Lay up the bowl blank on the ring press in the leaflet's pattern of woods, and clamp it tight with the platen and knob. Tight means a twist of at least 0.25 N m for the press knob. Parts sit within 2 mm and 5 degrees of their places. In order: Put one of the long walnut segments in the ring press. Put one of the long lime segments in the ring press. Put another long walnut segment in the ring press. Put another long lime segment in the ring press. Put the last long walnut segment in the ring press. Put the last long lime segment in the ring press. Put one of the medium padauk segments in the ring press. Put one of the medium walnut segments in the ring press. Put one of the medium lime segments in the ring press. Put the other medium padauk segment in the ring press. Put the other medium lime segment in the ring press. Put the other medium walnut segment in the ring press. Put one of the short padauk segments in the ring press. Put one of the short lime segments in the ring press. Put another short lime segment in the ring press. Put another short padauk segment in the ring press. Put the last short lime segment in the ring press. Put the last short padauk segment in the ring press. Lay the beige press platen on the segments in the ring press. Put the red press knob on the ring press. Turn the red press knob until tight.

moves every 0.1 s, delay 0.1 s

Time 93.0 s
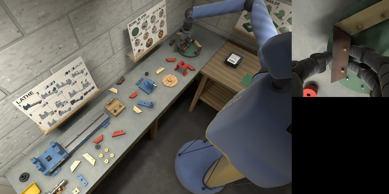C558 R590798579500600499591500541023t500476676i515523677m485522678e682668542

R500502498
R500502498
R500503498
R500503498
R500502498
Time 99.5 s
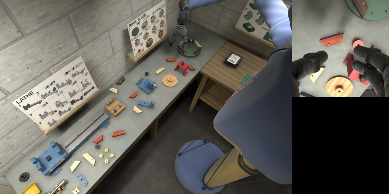C558 R567764548500600500593500464046t500465676i515534678m485534678e668639542

R482501474500518500500
R481500474500518500500
R481499474500518500500i500501500m500501500
R480499474500519500500e478501497
R481499475500519500500e476491496
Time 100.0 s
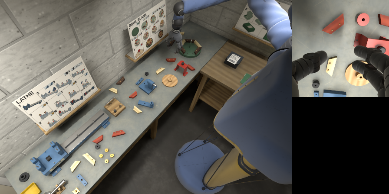C558 R557765535500600500574500433048t500464676i515535678m485534678e658641541

R481498474500518501500e478494496
R481498476500518501500t500499500i500501500m500501500e481501497
R482500476499518500500
R481499476500519500500
R481501476500519500500e478505495
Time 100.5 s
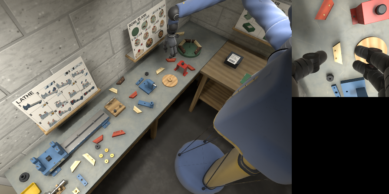C558 R547765522500600500546500411049t500463676i515535678m485535678e646641539

R480500476500518500500t500499500e474494493
R480499475500518500500e475495493
R481499475500519500500e478503494
R481501475500519500500e478509494
R481501476500518500500e479510494
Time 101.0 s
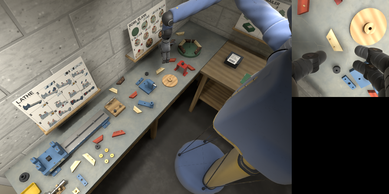C558 R536765510500600500512500401050t500463676i515535678m485535678e633640535

R481502476500518500500e477506492
R481501476500519500500i500501500m500501500e475495490
R480499475500519500500e475495490
R480499476500519501500e478504491
R481502476500518500500e480511492
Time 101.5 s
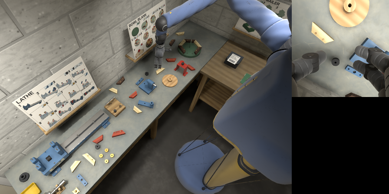C558 R525766497500600500476500403051t500463676i515536678m485536678e619640530

R482502477500518500500e480513491
R481501477500519500500e478506490
R481501477500519500500t500499500e475494487
R481502476500518500500e475496486
R481503476500518500500e479508488
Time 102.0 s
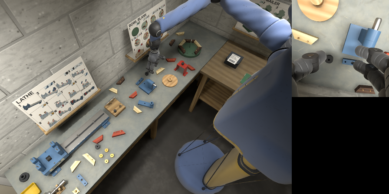C558 R515769485500600500444500417051t500462676i515536678m485536678e606642523

R480500478500518501500e481510489
R481501478500518501500
R481502478500519500500e478507486
R481504477500519500500e476499483
R480502478501518500500e476498483
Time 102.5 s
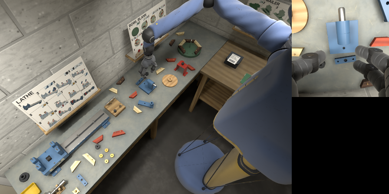C558 R504770473500600500418500442052t500462676i515536678m485536678e594644516

R481502478500518500500e480508484
R481500479500517501500e483511487
R484503481500516501500e484514488
R486500485500514501500e486507489
R490503487500511500500e486502489
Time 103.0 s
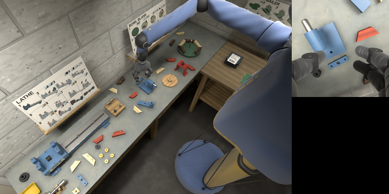C558 R495771464500600500405500469052t500462676i515536678m485536678e586647509

R493501491500507500500
R494498493500504500500e492493492
Re494494494
hold
hold
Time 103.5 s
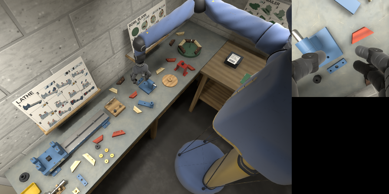C558 R492772461500600500402500478052t500462676i515536678m485536678e581645505

hold
hold
hold
B501501503
B504504511
B509507523
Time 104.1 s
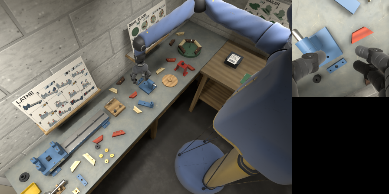C558 R491772460500600500403500478052t500462676i515536678m485536678e581645505

R498500498501501500500 B514511535
B517515546
R498500498 B520519555
B524522563
B526524570
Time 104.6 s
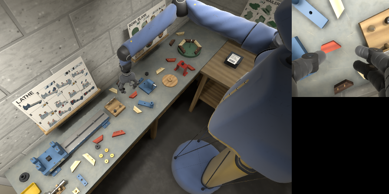C558 R462772432500600500407500462052t500462676i515536678m485536678e537645488

B527526575
B528527577
B528526577
B528525574
B526524570
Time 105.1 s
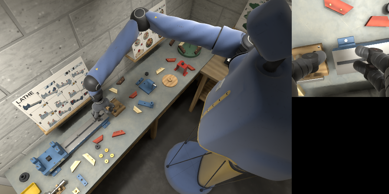C558 R426772375500600500422500438052t500462676i515536678m485536678e482645450

B523522564
B520519554
B517515544
B513511534
B508507523
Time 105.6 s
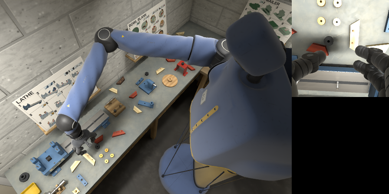C558 R411772330500600501435500424052t500462676i515536678m485536678e455645421

B504503510
hold
hold
hold
hold
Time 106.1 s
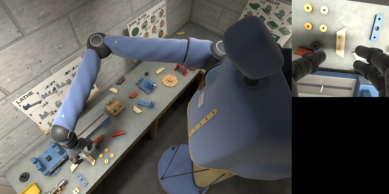C558 R409772321500600500439500421052t500462676i515536678m485536678e449645413

hold
hold
hold
hold
R501503500
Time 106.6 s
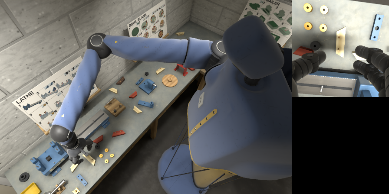C558 R409772321500600500439500421052t500462676i515536678m485536678e449645413

R500509500
R499517500
R498523500i500499500
R498532500500499500500t500503500i500497500m500498500
R498536500t500501500i500499500m500499500e500524492
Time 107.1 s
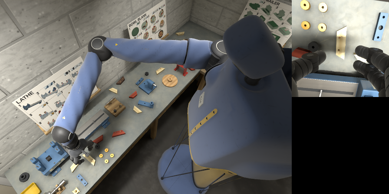C558 R408780322500600500439500421052t500462676i515536678m485536678e449650412

R499538500t500503500i500497500m500497500e500525490
R498535499t500500501i500501500m500500501e501524491
R500529499m500501500
R501523499i500501500m500501500
R502517500
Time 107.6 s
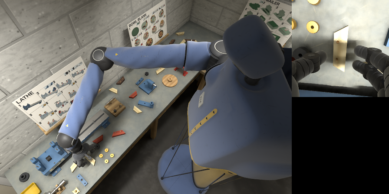C558 R406800322500600500439501421049t500463677i515535678m485535678e449664407

R501515499
R501512499
R501509499
R501504499
hold
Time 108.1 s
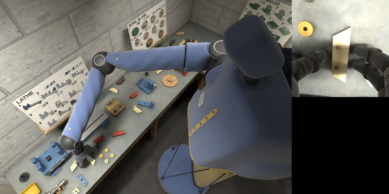C558 R406808322500600500439500421049t500463677i515535678m485535678e450668406

hold
R501499499t500510499i500492500m500492500
Rt500513499i500488500m500488500
Rt500513500i500488500m500488500
Rt500503499i500497499m500498499
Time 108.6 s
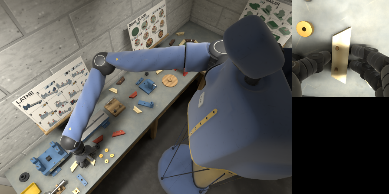C558 R406808322500600500439500421031t500473676i515526678m485527678e450669406

Rt500512496i500491497m500491497
Rt500523490i500483494m500483494
Rt500528487i500478492m500478492
hold
Rt500527488i500477492m500477492
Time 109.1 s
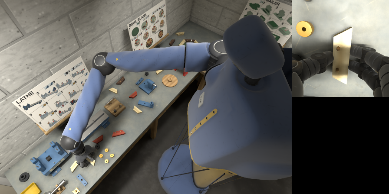C558 R406808322500600500439500421024t500478675i515524677m485524677e450669406

hold
hold
R501493499
R501487499
R501480499e498487501
R502475500
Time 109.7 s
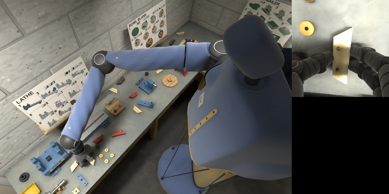C558 R407805322500600500439500421023t500478675i515524678m485524677e450667407

R505470505500499500500
R509467513
R516469525500499499500
R522471533500498499500e505478538
R525477538500497499500e507479541
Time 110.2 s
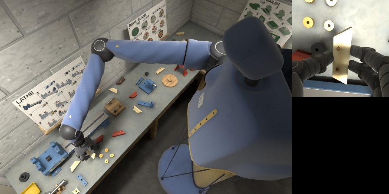C558 R413787332499600500441499419023t500478675i515524678m485524677e451653423

R526480541501497499500
R528484542501497499500
R528485543500498499500
R528489544500498499500e517490546
R527491545500497499500e518489544
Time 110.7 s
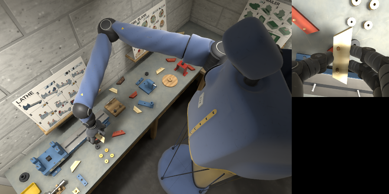C558 R427779356499600499445499416023t500478675i515524678m485524677e458645448

R527492545501497499500e521491544
R528494545501498499500e523494545
R529494546500498499500e526495545
R526490545500497499500
R527493544501497499500
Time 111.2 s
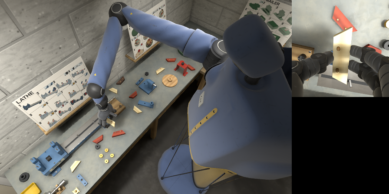C558 R442775382499600499450499414023t500478675i515524678m485524677e472640473

R528495545501498499500
R527495544500498500500e535495542
R527495545500498500500
R529495545501497499500
R529496544501497499500e541499539
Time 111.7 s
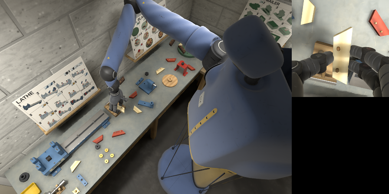C558 R457773407500600499454499411023t500478675i515524678m485524677e492638497

R529497543500498500500e544499537
R529497543500498500500e548500537
R529498543501498499500e549503535
R528497544501498499500e552504534
R529497544501497500500e557504533
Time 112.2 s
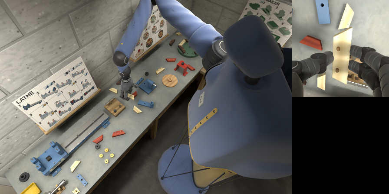C558 R471773429500600499457499410023t500478675i515524678m485524677e512638513

R530497544501497500500t500526489i500477491m500478492e559504530
R531497543e562507528
R529496542500498500500
R530499542500497500500
R531498542501497499500
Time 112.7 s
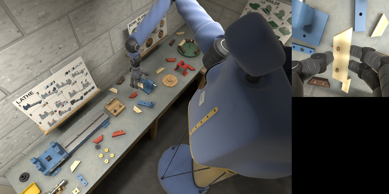C558 R486772454499600499462498408023t500478675i515524678m485524677e546641529

R532497542501498499500
R533498540501498500500
R535499539501498500500
R536499538501498500500t500525489i500478491m500479492
R538499538501497500500
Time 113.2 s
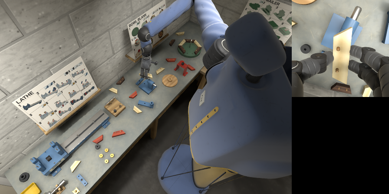C558 R506771479499600499466499406023t500478675i515523678m485524677e591651536

R539499537
R539499537501498499500e565520490
R538499536501497499500
R538499536501497500500
R539499535501498500500
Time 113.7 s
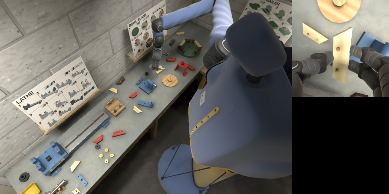C558 R525772498500600499471499404023t500478675i515523677m485524677e621660532

R539500535501498500500e552511481
R540500535501498499500e549512480
R540499536501498499500e546510479
R539499535501498500500e541505479
R539500535501498500500e536503480
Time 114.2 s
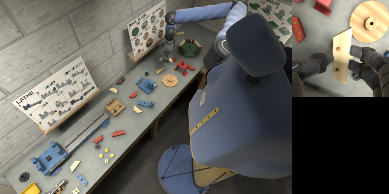C558 R549772521499600499476499403023t500478675i515523677m485524677e654666519

R539500535501497500500e533503480
R540500535501497499500e530501481
R539500534501498499500e526500483
R540502533501498500500e524500483
R541504532501498500500e522500484
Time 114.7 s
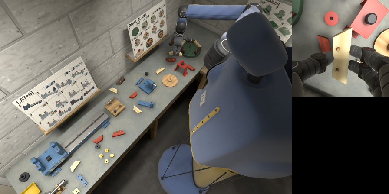C558 R571773540499600498480498402023t500478675i515523677m485524677e671667508

R542505531501497500500e519499485
R542507530e516500487
R542509529501498500500e513499489
R541511527501497499500e512501490
R538513524501497499500e508501493
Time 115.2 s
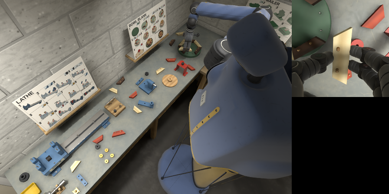C558 R595778557499600498486498401023t500478675i515523677m485524677e682666500

R534516522e503493498
R526518518501499500500e498478505
R517520512501499500500e491474511
R508521506e489486511
R502519502e491500508
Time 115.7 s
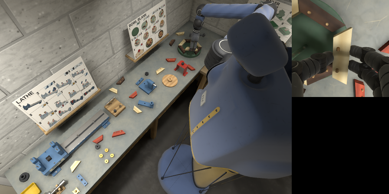C558 R608789566500600498488498401023t500478675i515523677m485524677e681657502

R500516500
R498510500
R498505499
hold
hold
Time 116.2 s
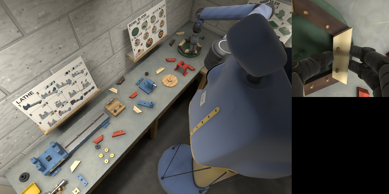C558 R608795567500600499488499401023t500478675i515523677m485524677e680659502

hold
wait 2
R498499499
R497499499
R497499499
hold
